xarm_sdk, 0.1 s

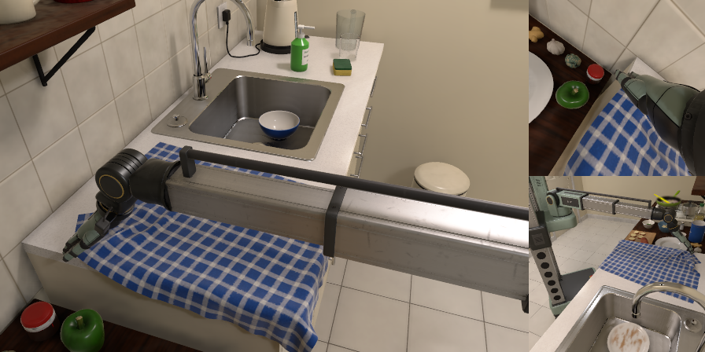R 693 -675 921, -14 13 -98, 70 -69 -19, 30, tips 56 104 74, 27 143 96, 4 154 101, -18 145 97. Camera 680 -19 1564, -36 -72 -60, -89 45 0
arm.set_servo_cartesian([693.4, -675.3, 920.8, -168.9, 0.1, 45.3])
arm.set_gripper_position(264)
arm.move_thumb(56.0, 103.5, 74.2)
arm.move_index(26.9, 143.1, 96.4)
arm.move_middle(4.4, 153.7, 101.4)
arm.move_ring(-17.8, 145.0, 97.3)

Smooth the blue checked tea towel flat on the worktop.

arm.set_servo_cartesian([693.7, -676.0, 924.2, -168.0, 0.0, 45.4])
arm.set_gripper_position(252)
arm.move_thumb(56.0, 103.5, 74.3)
arm.move_middle(4.9, 150.6, 105.7)
arm.move_ring(-18.0, 144.8, 97.5)
